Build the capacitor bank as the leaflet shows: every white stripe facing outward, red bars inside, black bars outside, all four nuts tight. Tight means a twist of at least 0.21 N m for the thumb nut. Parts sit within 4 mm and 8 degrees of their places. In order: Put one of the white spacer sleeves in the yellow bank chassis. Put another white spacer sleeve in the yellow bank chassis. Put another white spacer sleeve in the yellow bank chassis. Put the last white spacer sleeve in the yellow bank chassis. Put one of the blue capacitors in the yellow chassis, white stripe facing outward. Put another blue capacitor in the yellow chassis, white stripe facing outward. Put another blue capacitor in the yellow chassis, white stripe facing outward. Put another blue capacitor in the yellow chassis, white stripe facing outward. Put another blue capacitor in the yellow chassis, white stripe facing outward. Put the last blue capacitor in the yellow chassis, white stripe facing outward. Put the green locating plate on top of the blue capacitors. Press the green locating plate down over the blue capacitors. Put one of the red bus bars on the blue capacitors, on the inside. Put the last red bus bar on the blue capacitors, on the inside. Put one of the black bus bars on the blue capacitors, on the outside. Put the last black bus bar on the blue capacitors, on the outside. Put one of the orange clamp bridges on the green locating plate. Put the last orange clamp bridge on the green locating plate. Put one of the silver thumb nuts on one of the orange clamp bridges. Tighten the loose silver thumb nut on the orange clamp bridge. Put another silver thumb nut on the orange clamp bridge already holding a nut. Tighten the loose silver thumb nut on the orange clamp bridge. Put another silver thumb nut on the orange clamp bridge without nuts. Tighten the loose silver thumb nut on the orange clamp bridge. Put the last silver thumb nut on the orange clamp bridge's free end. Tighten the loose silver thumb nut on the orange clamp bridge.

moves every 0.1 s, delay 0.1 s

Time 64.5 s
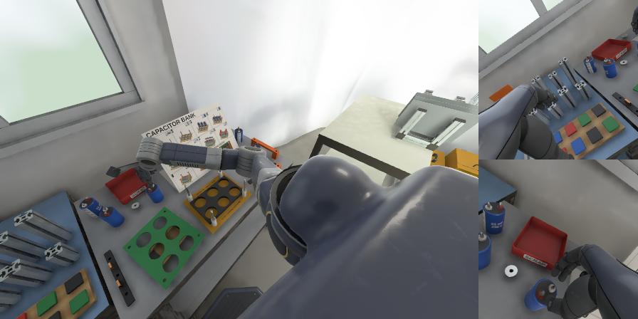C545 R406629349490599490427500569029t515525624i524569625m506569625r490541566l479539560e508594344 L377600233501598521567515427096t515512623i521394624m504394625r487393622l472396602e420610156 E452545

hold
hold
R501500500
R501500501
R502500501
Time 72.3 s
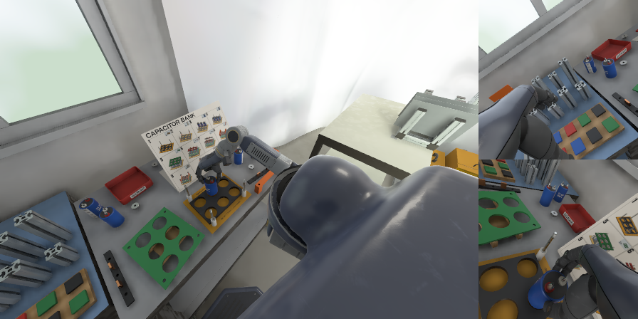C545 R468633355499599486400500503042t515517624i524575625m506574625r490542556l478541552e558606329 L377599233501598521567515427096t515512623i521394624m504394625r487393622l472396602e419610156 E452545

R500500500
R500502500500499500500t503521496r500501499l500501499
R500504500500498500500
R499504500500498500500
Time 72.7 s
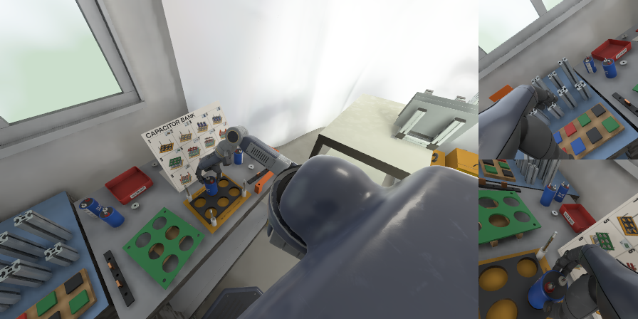C545 R468634356500599486400500502042t515517624i524575625m506574625r490542556l478542551e558606329 L377599233501598521567515427096t515512623i521394624m504394625r487393622l472396602e419610156 E452545

R499504500
R500504499
R501504499
R501504499
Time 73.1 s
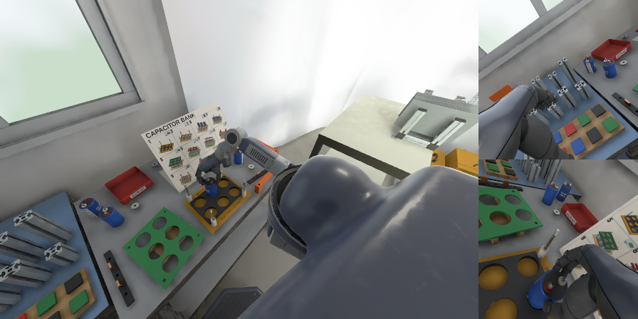C545 R467637356500599486400500501042t515517624i524575625m506573625r490543555l478542551e557607328 L377599233501598521567515427096t515512623i521394624m504394625r487393622l472396602e419610156 E452545

R501505500
R501505500
R501504499
R501503499
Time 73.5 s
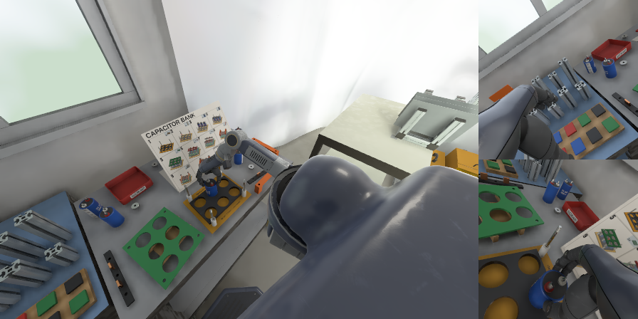C545 R467639356500599486400500501042t515517624i524575625m506573625r490543555l478542551e557608327 L377599233501598521567515427096t515512623i521394624m504394625r487393622l472396602e419610156 E452545

R501502499
hold
R501499500
hold
hold
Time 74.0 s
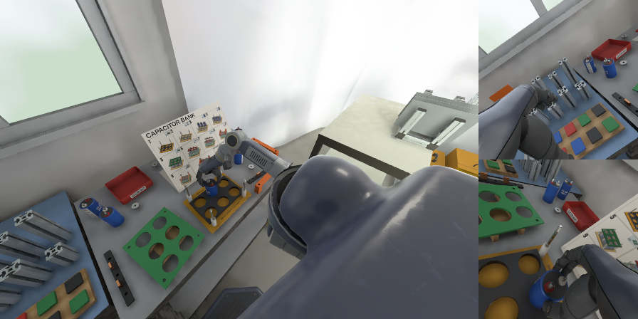C545 R467639356500599486400500501042t516517624i524575625m506573625r490543555l478542551e557608327 L377600233501598521567515427096t515512623i521394624m504394625r487393622l472396602e419610157 E452545

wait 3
R500500499t500511498i499494499m500496499
Rt500501500i500499500m500499500
Rt500499500i500502500m500502500
Rt500498500i500503500m500503500
Rt500497500i500504500m500504500
R501499499t500495500i500506500m500508500r500499502l500499501
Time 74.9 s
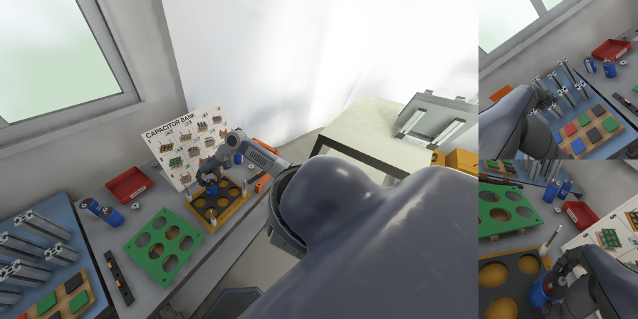C545 R467639356500599486400500501050t515513624i524579625m506577625r490543556l478542551e557609327 L377599233501598521567515427096t515512623i521394624m504394625r487393622l472396602e419610157 E452545

Ri500504500m500506500r500498506l501497503
Rt500498500r500499505l500499504
Rr500499503l501498504
Rr500499505l501499506
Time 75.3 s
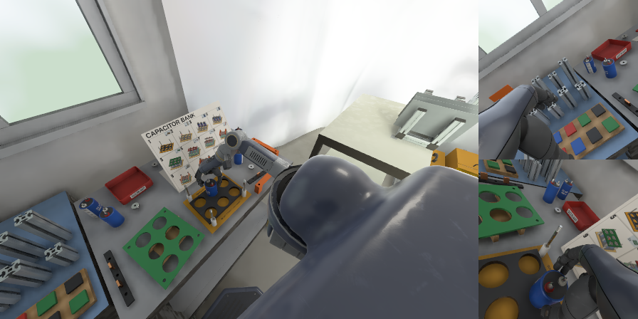C545 R467639356500599486400500501057t515510624i524582625m506582625r490541561l478540555e557608327 L377599233501598521567515427096t515512623i521394624m504394625r487393622l472396602e419610157 E452545

Rr500499505
Rl500500503
R501492499
R502479499
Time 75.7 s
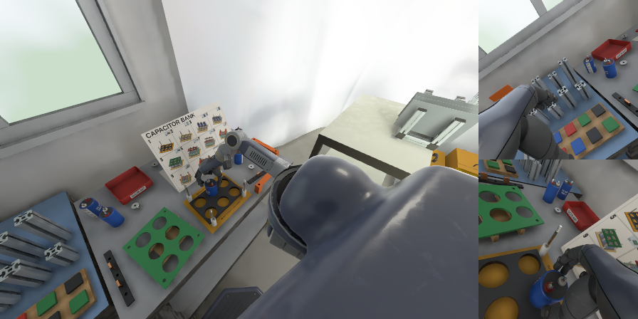C545 R467638356500599486400500501057t515510624i524582625m506582625r490540565l478539559e557608328 L377599233501598521567515427096t515512623i521394624m504394625r487393622l472396602e419610156 E452545

R495470497500502500500
R482469492500506500500
R468475486500510500500
R456483482500513500500e476491519
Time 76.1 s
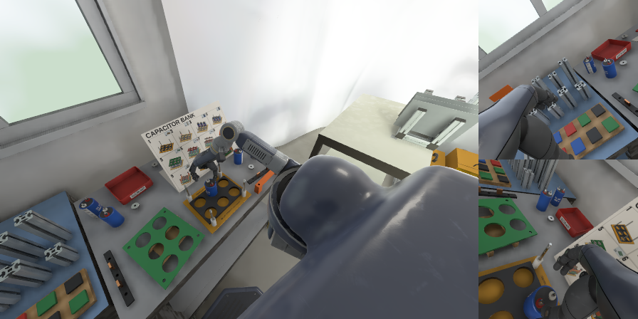C545 R460626353499599486400500509057t515510624i524582625m506582625r490540565l478539559e553604333 L377599233501598521567515427096t515512623i521394624m504394625r487393622l472396602e419610157 E452545

R450490480500515500500e469492519
R448493480500516501500e462493518
R448493481500516501500
R450492481501516500500
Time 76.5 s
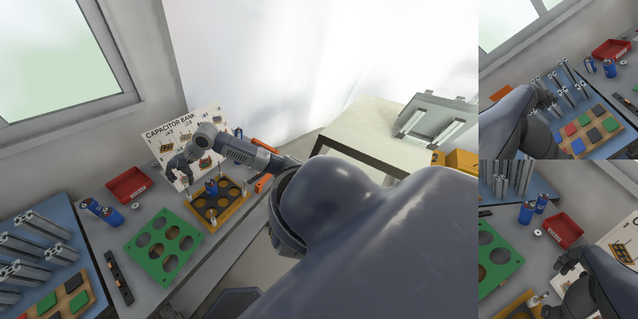C545 R434622344496599487406500534057t515510624i524582625m506582625r490540565l478539559e537600341 L377599233501598521567515427096t515512623i521394624m504394625r487393622l472396602e419610156 E452545

R450494481501516500500
R447498481500517501500
R447503481500517501500e444490500
R450506481500516501500
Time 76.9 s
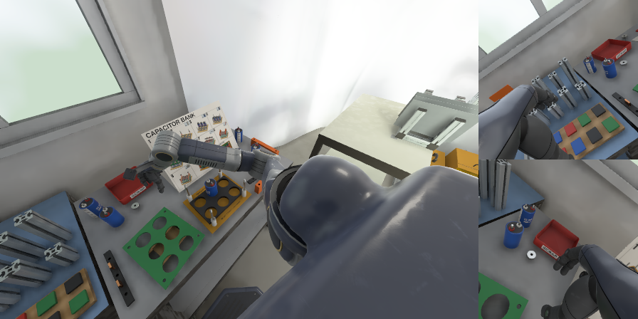C545 R414621336493599488416500554057t515510624i524582625m506582625r490540565l478539559e514596344 L377599233501598521567515427096t515512623i521394624m504394625r487393622l472396602e419610156 E452545

R452508481500516501500
R452509482500516500500
R451510482501516500500e445489479
R451510482501516500500e446486474
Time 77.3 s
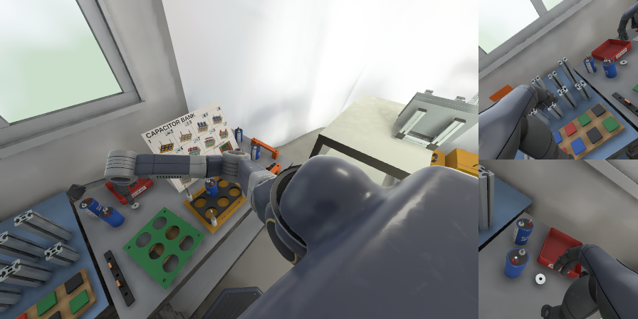C545 R392625328490599490431501572057t515510624i524582625m506582625r490540565l478539559e490592337 L377599233501598521567515427096t515512623i521394624m504394625r487393622l472396602e420610156 E452545

R455509484500514501500e452487471
R463507487500511501500
R477504492500508501500
R492501497
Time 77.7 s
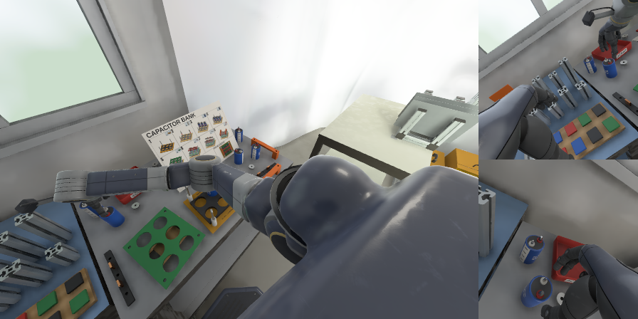C545 R376628322489599492444500583057t515510624i524582625m506582625r490540565l478539559e474587325 L377600233501598521567515427096t515512623i521394624m504394625r487393622l472396602e420610157 E452545

hold
hold
hold
hold
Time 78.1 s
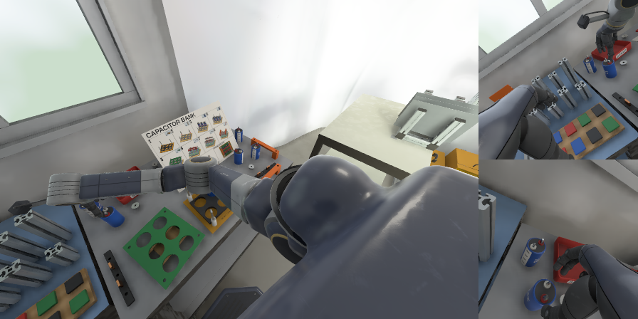C545 R375628322488599492444500583057t515510624i524582625m506582625r490540565l478539559e473587325 L377599233501598521567515427096t515512623i521394624m504394625r487393622l472396602e420610156 E452545

hold
R502500501
hold
R502500501
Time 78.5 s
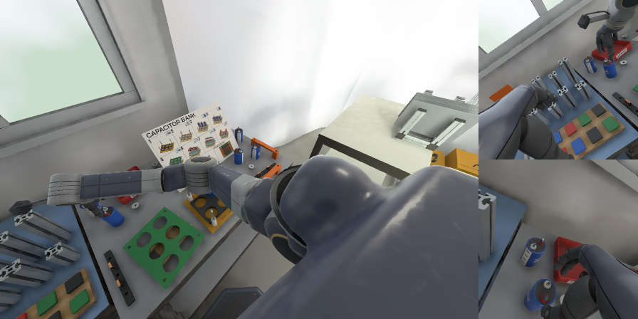C545 R376628322488599492444500583057t515510624i524582625m506582625r490540565l478539559e473587325 L377599233501598521567515427096t515512623i521394624m504394625r487393622l472396602e420610157 E452545

hold
hold
R501507500t500497500i499504500m500504500
R500515500t500496500i499505500m500505500
R501520500
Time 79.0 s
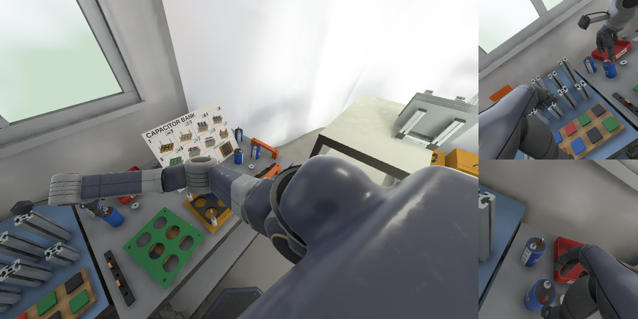C545 R375631322488599492444500583060t515509624i524584625m506584625r490540565l478539559e473589324 L377599233501598521567515427096t515512623i521394624m504394625r487393622l472396602e420610157 E452545

R501521500i500502500
R501519500
R502516499
R502509500
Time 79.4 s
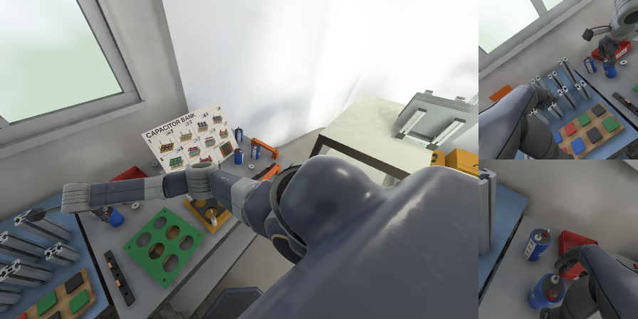C545 R375639322488599492444500583066t515507624i523587625m506587625r490540565l478539559e474593323 L377599233501598521567515427096t515512623i521394624m504394625r487393622l472396602e420610157 E452545

hold
hold
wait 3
R502498500
hold
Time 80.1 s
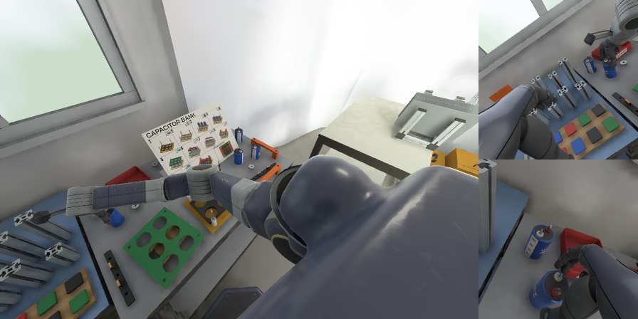C545 R375641322488599492444500583066t515506624i523587625m506587625r490540565l478539559e474593323 L377599233501598521567515427096t515512623i521394624m504394625r487393622l472396602e420610157 E452545

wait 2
Rt500506500i500495500m500495500
hold
Ri500495500m500495500
Rt500504500i500495500m500495500
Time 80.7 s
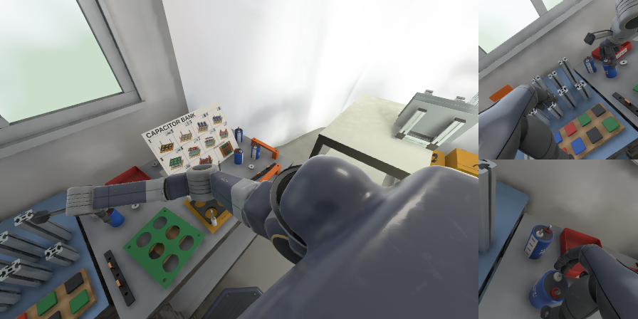C545 R375641322488599492444500583057t515511624i523583625m506583625r490540565l478539559e474593323 L377599233501598521567515427096t515512623i521394624m504394625r487393622l472396602e420610157 E452545

Rt500504500i500495500m500495500
Ri500495500m500495500
Rt499504500i500495500m500495500
Rt499504500i500495500m500495500
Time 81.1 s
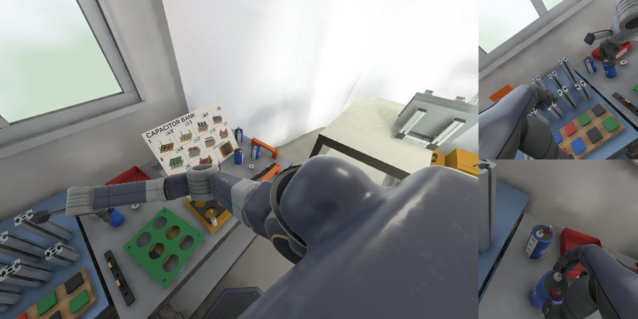C545 R375641322488599492444500583047t516515624i523578625m506577625r490540565l478539559e474593323 L377599233501598521567515427096t515512623i521394624m504394625r487393622l472396602e420610157 E452545

Rt500499500i500501500m500495500
Rt500504500i500499500m500498500
Rt501512498i500495499m500496498r500501498l501500499
Rt501520496i499490498m500493497r500500497l501500497
Rt501521496m500491497r500500497
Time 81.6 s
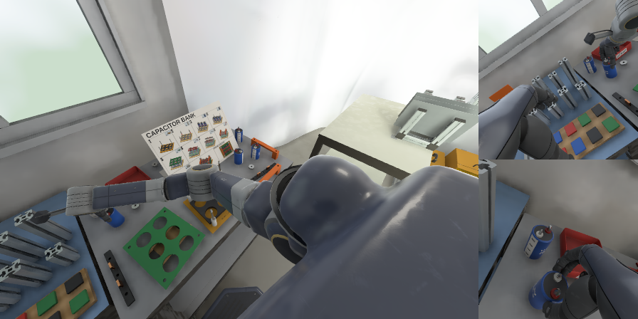C545 R375641322488599492444500583044t515517624i524576625m506575625r490540565l479539559e474593323 L377599233501598521567515427096t515512623i521394624m504394625r487393622l472396602e420610157 E452545

R501499500t501521496i499489498m500489497r500500497
Rr500500497l501501498
R502494500l501501498
R502484500r500500497l500501498e497490504
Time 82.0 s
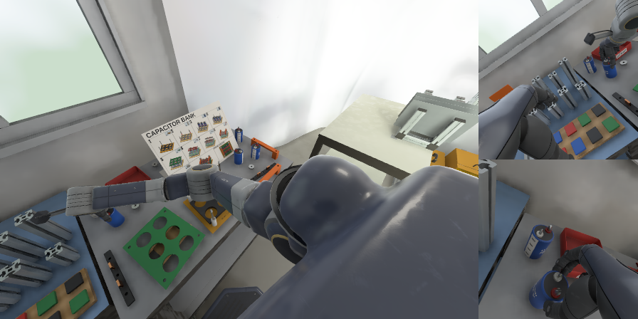C545 R376640322488599492444500583043t515517624i524575625m506574625r490540560l479540555e474593323 L377600233501598521567515427096t515512623i521394624m504394625r487393622l472396602e420610157 E452545

R511476503
R527474506t502521496r500501497l500500498
R541476510500499500500
R547478512l500501498
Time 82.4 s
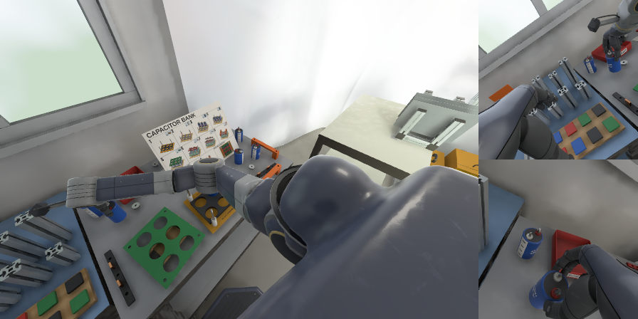C545 R388629326488599492444499583043t515517624i524575625m507574625r490541557l479540553e482592331 L378600233501598521567515427096t515512623i521394624m504394625r487393622l472396602e420610157 E452545

R549479512500498499500e536505523
R549478512r500501499e537502521
R549477511e537502518
R549476511499499500500e537502515
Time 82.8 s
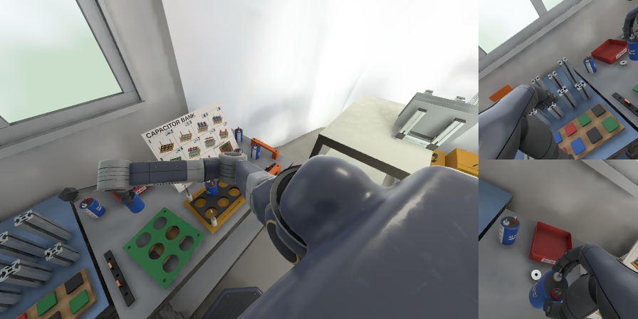C545 R406622330488599492442499582043t515517624i524575625m507574625r490542557l478541552e498594340 L377600233501598521567515427096t515512623i521394624m504394625r487393622l472396602e420610156 E452545

R549477511499498500500t503521496r499501499l500501499e537502513
R549477512500498499500e537501511
R548477512500498499500e537500508
R547477512e537497507
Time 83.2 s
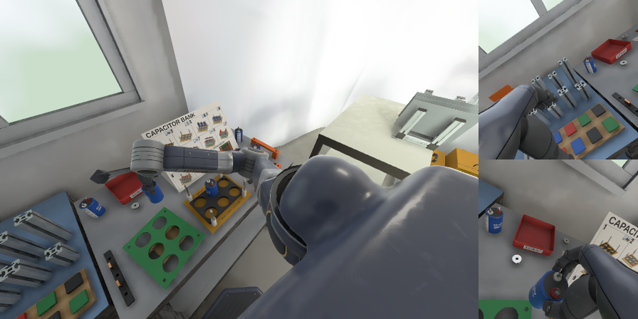C545 R426612335488599492440499580043t516517624i524575625m506574625r490542556l478542551e514595344 L377600233501598521567515427096t515512623i521394624m504394625r487393622l472396602e420610156 E452545

R548477510
R548477509500498500500
R548484509
R548496510499499499500
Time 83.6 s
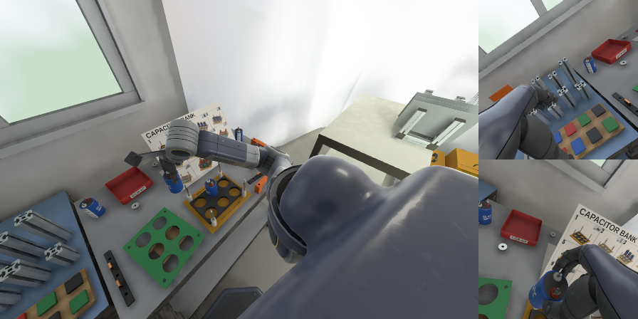C545 R446603340488599492439499579042t516517624i524575625m506574625r490542556l478542551e531596345 L377600233501598521567515427096t515512623i521394624m504394625r487393622l472396602e420610156 E452545

R538514508499499499500e541518483
R521536504e534526475
R508548501e524531470
R502551500e518530469
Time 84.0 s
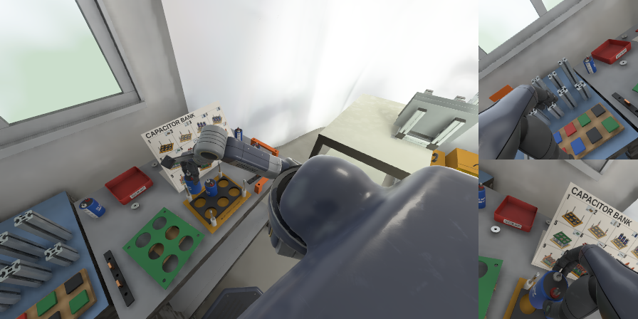C545 R456617342489599491438500578042t516517624i524575625m506574625r490542556l478542551e546607334 L377600233501598521567515427096t515512623i521394624m504394625r487393622l472396602e419610156 E452545

R500545499e514524472
R501534498e510517478
R502520499e507510486
R502509500e503504494
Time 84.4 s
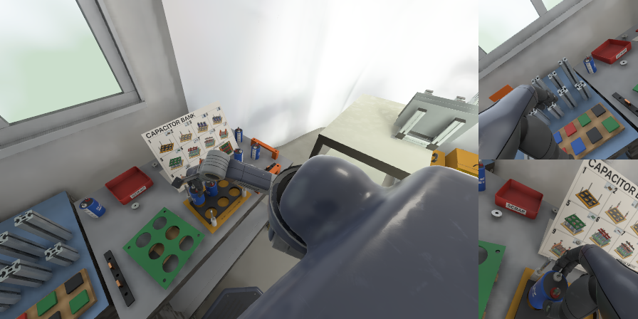C545 R457632342489599491438500578042t516517624i524575625m506574625r490542556l478542551e551615325 L377600233501598521567515427096t515512623i521394624m504394625r487393622l472396602e419610157 E452545

Rt500521496m500491498r500501500
hold
hold
hold
